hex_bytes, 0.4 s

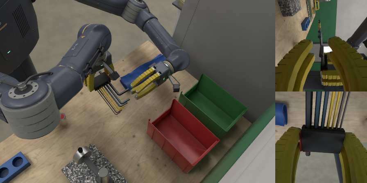R -96 857 574, 0 100 0, -79 0 -61, 72. L 39 854 527, -76 5 -65, 0 -100 -7, 27. Camera 1929, 5 85 53, 100 -6 0

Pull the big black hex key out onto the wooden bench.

8018008008008008007017F28B4751B50B6247EC36
